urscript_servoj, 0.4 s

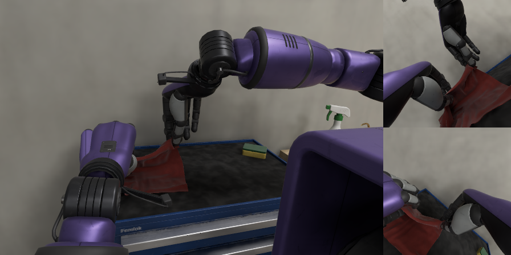R joints 109 -20 -88 64 -121 83 -102, 766 358 133, 14 1 -99, 98 14 14, 0, tips 25 71 218, 38 93 221, 8 85 218, -22 88 213, -48 92 191. L joints 3 33 20 133 39 -47 5, 745 515 78, 76 -10 -64, -64 9 -77, 3, tips 27 -67 216, 37 -96 219, 7 -97 219, -22 -97 213, -48 -100 191. Torso joints 391. Camera 12 541 431, 90 -29 -32, -29 -96 5
servoj([1.9013, -0.3533, -1.5373, 1.1119, -2.1179, 1.4478, -1.7796]) # right
rq_move(255) # right
set_thumb([0.025, 0.071, 0.218]) # right
set_index([0.038, 0.093, 0.221]) # right
set_middle([0.008, 0.085, 0.218]) # right
set_ring([-0.022, 0.088, 0.213]) # right
set_little([-0.048, 0.092, 0.191]) # right
servoj([0.0605, 0.5820, 0.3537, 2.3273, 0.6783, -0.8182, 0.0958]) # left
rq_move(250) # left
set_thumb([0.027, -0.067, 0.216]) # left
set_index([0.037, -0.096, 0.219]) # left
set_middle([0.007, -0.097, 0.219]) # left
set_ring([-0.022, -0.097, 0.213]) # left
set_little([-0.048, -0.100, 0.191]) # left
set_torso([0.391])

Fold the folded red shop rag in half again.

set_thumb([0.029, 0.096, 0.208]) # right
set_index([0.035, 0.074, 0.214]) # right
set_middle([0.008, 0.081, 0.216]) # right
set_ring([-0.022, 0.089, 0.213]) # right
servoj([0.0363, 0.5794, 0.3625, 2.3298, 0.6844, -0.8023, 0.0873]) # left
rq_move(243) # left
set_thumb([0.026, -0.065, 0.217]) # left
set_index([0.037, -0.099, 0.219]) # left
set_middle([0.007, -0.099, 0.219]) # left
set_ring([-0.022, -0.100, 0.213]) # left
set_little([-0.048, -0.103, 0.191]) # left
